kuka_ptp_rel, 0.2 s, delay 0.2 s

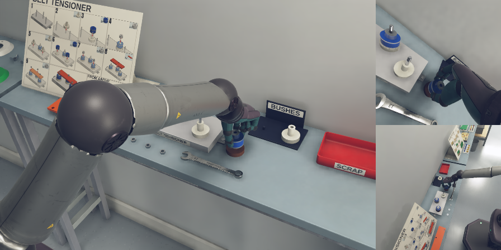R joints 51 38 40 89 -21 26 -9, 623 -173 927, 0 0 -100, 100 1 0, 31, tips 15 23 124, 24 69 125, 6 70 125, -10 40 58, -21 40 53. Torso joints 606. Base. Camera -100 -523 1641, 64 43 -64, 52 -85 -6

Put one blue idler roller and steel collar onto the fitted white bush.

PTP_REL {A1 0.04, A2 -0.29, A3 0.16, A4 -0.34, A5 0.29, A6 0.59, A7 -0.13}
GRIP(16.6)
